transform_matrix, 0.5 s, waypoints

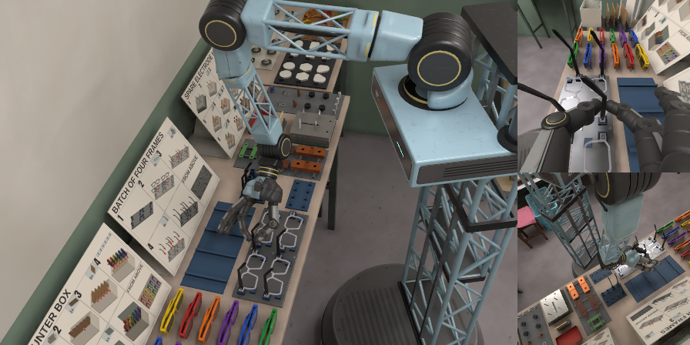R 525 -4 100, 34 74 -58, 91 -42 0, 3, tips 0 -15 175, 30 95 176, 0 12 177, -30 95 176. Camera 528 1028 1390, -2 -71 -71, -99 10 -7
matrix: 0.248 0.906 0.344 0.525 0.524 -0.424 0.739 -0.004 0.815 -0.003 -0.579 0.100; gripper: 0.003; thumb: 0.000 -0.015 0.175; index: 0.030 0.095 0.176; middle: 0.000 0.012 0.177; ring: -0.030 0.095 0.176

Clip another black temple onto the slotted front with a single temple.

matrix: 0.248 0.905 0.345 0.525 0.524 -0.424 0.739 -0.004 0.815 -0.003 -0.579 0.092; gripper: 0.000; thumb: 0.000 -0.006 0.172; index: 0.030 0.094 0.176; middle: 0.000 -0.003 0.171
